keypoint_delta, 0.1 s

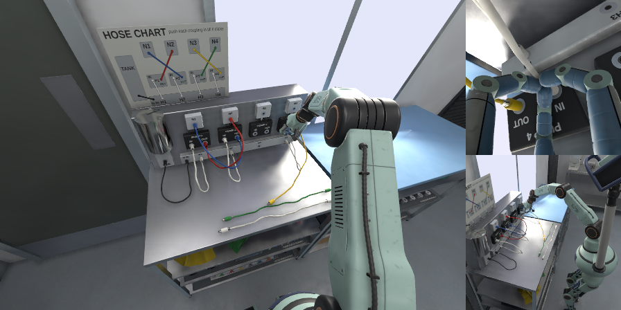R 277 554 729, -14 87 47, -69 -43 59, 2, tips 0 -11 134, 14 -4 133, 0 2 131. Base. Head -15 45. Camera 696, 0 70 71, 100 0 0

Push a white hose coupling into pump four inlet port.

R498501502503502497497498503t500495498i499509498m488505501 B500500500 E499500
